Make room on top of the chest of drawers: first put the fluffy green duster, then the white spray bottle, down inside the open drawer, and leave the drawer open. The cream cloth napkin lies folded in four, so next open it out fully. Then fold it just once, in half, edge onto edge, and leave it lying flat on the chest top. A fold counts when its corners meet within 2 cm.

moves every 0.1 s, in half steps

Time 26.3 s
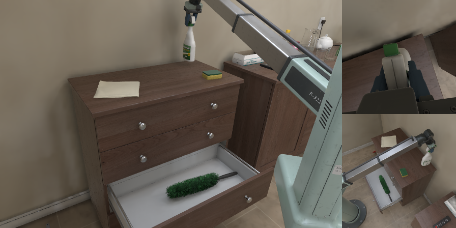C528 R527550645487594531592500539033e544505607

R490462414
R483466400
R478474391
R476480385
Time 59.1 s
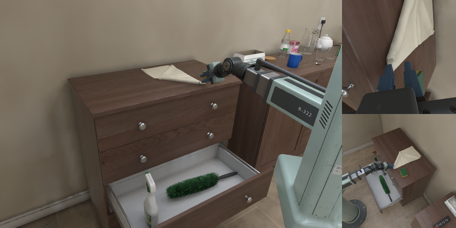C528 R542603553458555572475416548020e579575489

R490478529480524505500
R482482546475532508503
R472490567469540508500
R462496583463548511505
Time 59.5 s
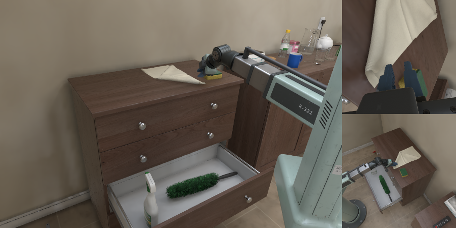C528 R538599564472567569494427568020e569566500

R457500591460550510500
R456502592460552510507
R455500591459552511500
R454500589459552511500
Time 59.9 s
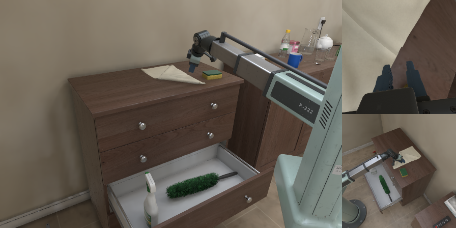C528 R528600583490584553529451582027e550557528

R454500589459554511500
R452500590460554513503
R450500590460552513500
R450500586460550510500
